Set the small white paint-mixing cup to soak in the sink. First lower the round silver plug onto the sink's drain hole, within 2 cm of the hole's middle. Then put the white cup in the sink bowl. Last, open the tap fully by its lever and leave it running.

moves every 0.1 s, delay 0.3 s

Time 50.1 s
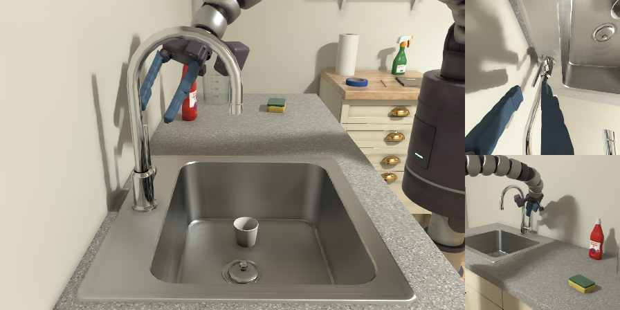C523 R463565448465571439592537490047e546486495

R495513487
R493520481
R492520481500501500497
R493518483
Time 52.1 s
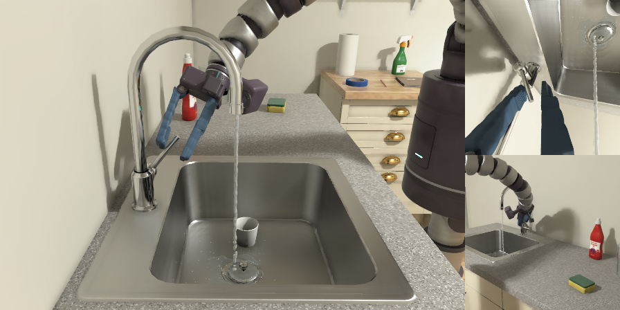C523 R473582437463570439591539489038e549491491

hold
R509507499500500496505
hold
hold
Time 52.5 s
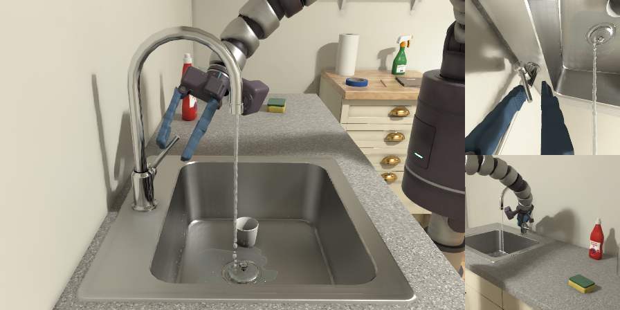C523 R473583437462570439591540490039e549491492

R508507499
hold
hold
hold
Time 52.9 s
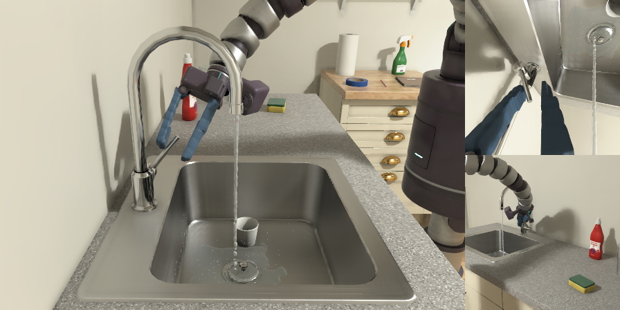C523 R473583437462570439591540490040e549491492

hold
hold
hold
hold
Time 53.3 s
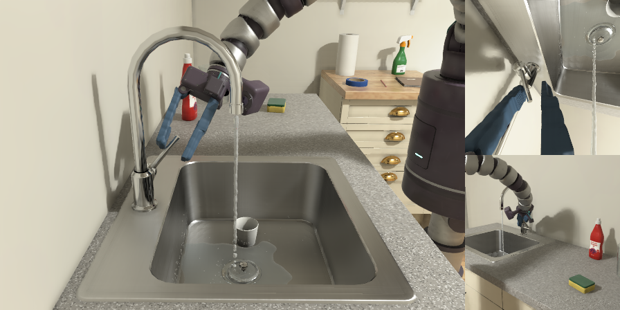C523 R473583437462570439591540490040e549491492

hold
hold
hold
hold
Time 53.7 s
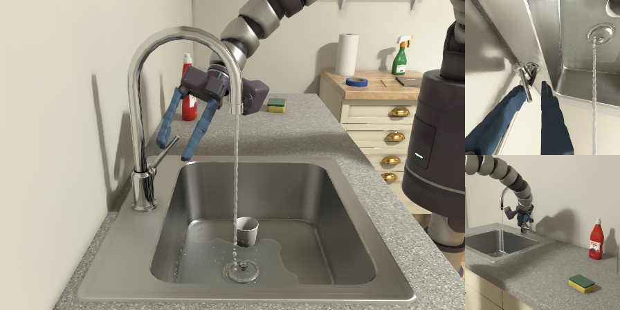C523 R473583437462570439591540490040e549491492

hold
hold
hold
hold
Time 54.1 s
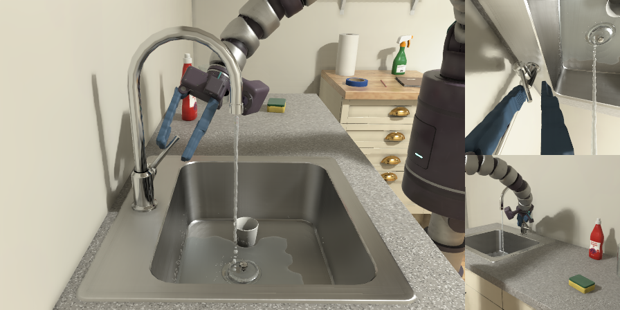C523 R473583437462570439591540490040e549491492

hold
hold
hold
hold
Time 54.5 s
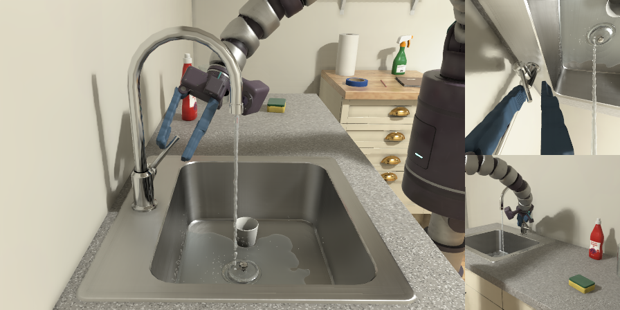C523 R473583437462570439591540490040e549491492

hold
hold
hold
hold
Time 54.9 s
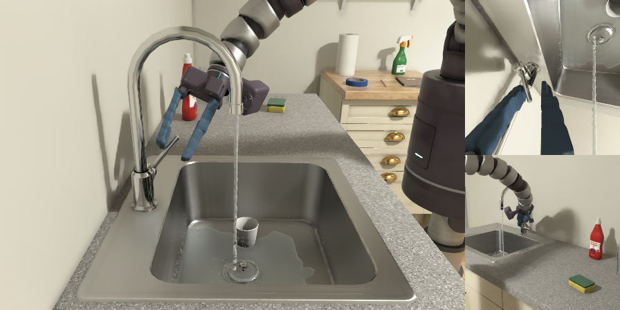C523 R473583437462570439591540490040e549491492

hold
hold
hold
hold
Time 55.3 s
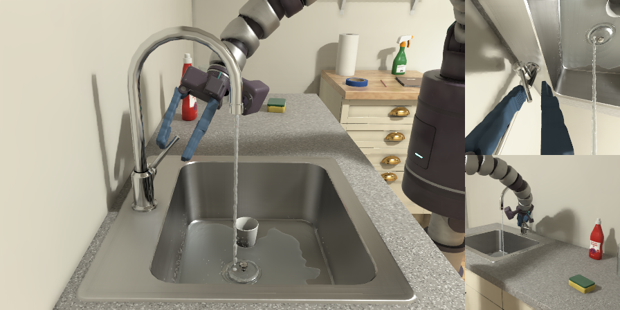C523 R473583437462570439591540490040e549491492

hold
hold
hold
hold
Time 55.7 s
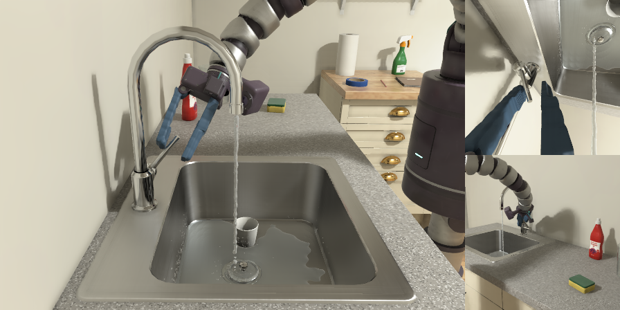C523 R473583437462570439591540490040e549491492

hold
R504503499500500497515
R501499500500500497508
R500490505
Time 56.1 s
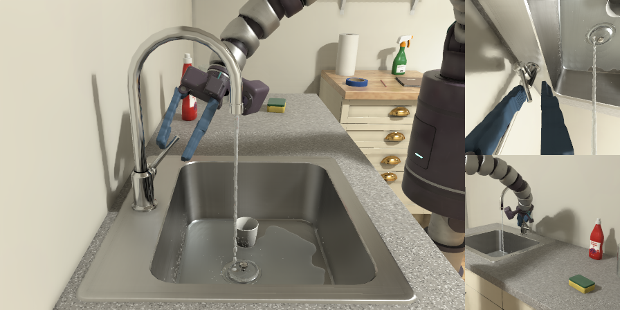C523 R473583437462570439591540490040e549491492

R505485511
R512479518499500499506
R515474524500499499516
R517471528
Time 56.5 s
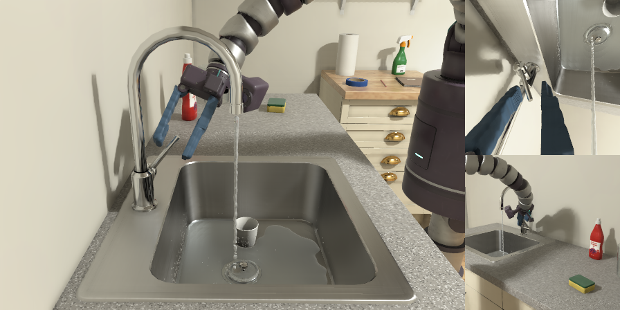C523 R474581438464571439592538490048e549490492

R520473530500499499508
R519474528
R517478524499499499503
R511484518
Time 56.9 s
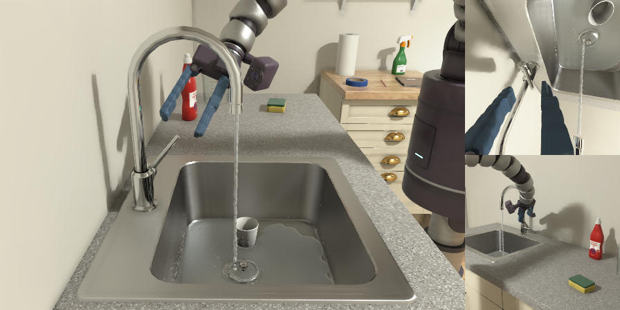C523 R480571448464571440592538489067e554481504

R508490511
R505494505
hold
hold
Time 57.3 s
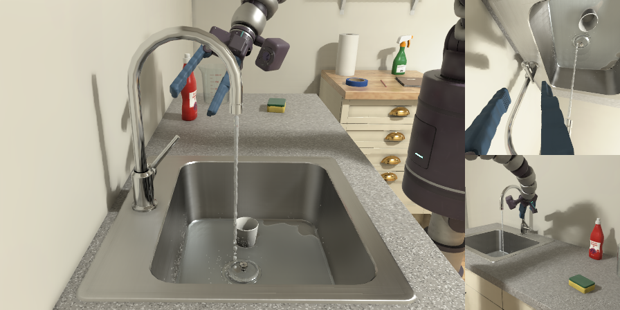C523 R486563457464571439592538489075e561473516

hold
hold
hold
hold
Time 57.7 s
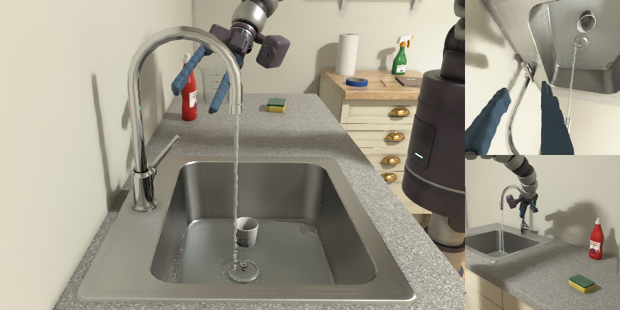C523 R487562458464571439592537490075e561472518

hold
hold
hold
hold
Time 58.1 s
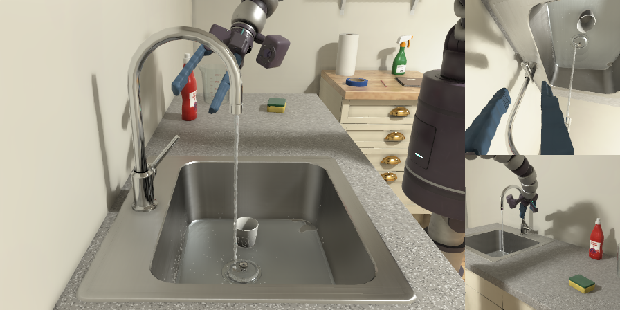C523 R487562458465571439592537490075e561472518

hold
hold
hold
hold
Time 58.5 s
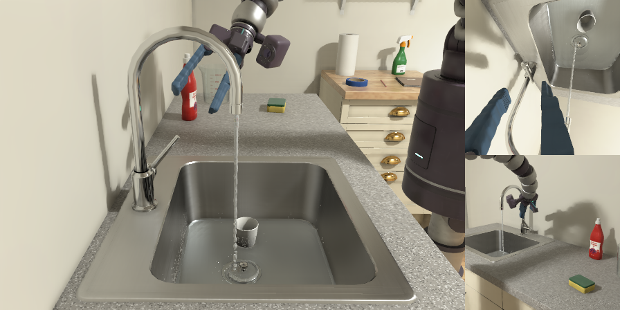C523 R487562458465571439592537490075e561472518

hold
hold
hold
hold
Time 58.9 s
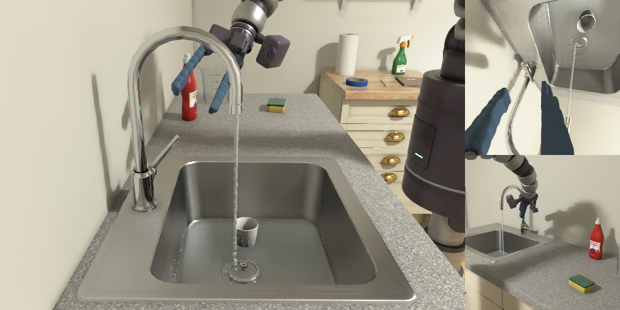C523 R487562458465571439592537490075e561472518

hold
hold
hold
hold
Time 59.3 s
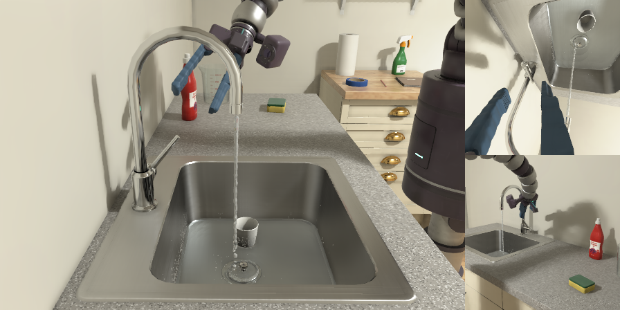C523 R487562458465571439592537490075e561472518

hold
hold
hold
hold
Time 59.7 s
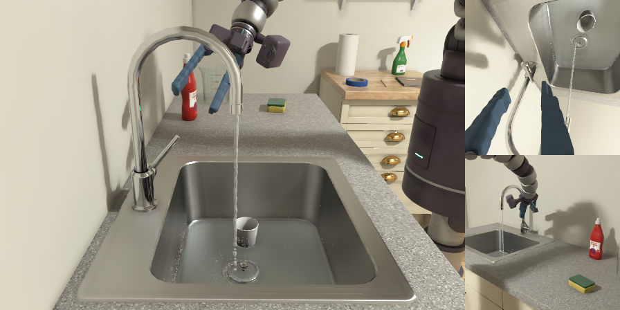C523 R487562458465571439592537490075e561472518

hold
hold
hold
hold
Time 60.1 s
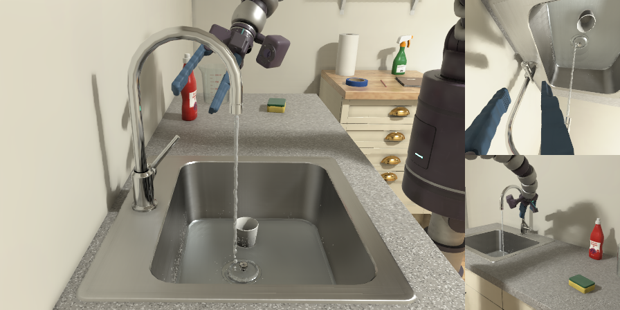C523 R487562458465571439592537490075e561472518

hold
hold
hold
hold
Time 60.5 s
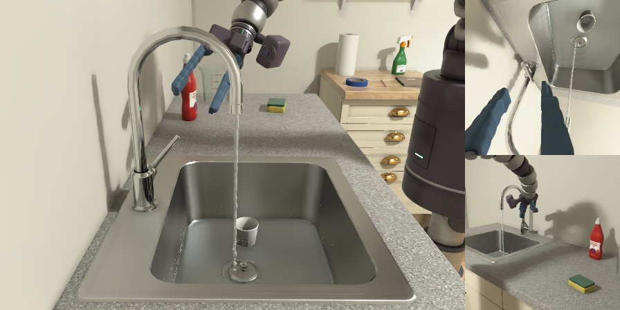C523 R487562458465571439592537490075e561472518

hold
hold
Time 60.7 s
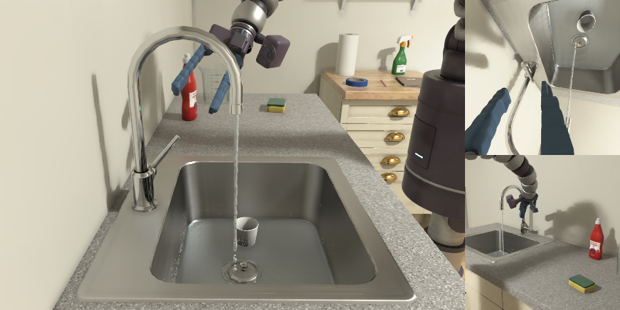C523 R487562458465571439592537490075e561472518

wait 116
R501498499
done
